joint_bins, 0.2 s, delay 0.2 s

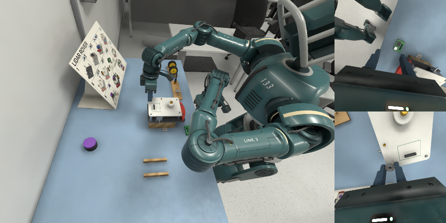R joints 99 6 -100 65 -78 86 -135, 534 -1 125, 0 0 -100, -22 98 0, 24. L joints 93 26 -88 131 94 -91 40, 279 50 120, 0 0 -100, 91 43 0, 54. Torso joints 382. Base. Camera 436 550 675, 0 -66 -75, -98 -15 12

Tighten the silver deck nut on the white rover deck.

130 127 125 127 131 126 212 0 128 128 128 128 128 128 128 125 128 128 128 128
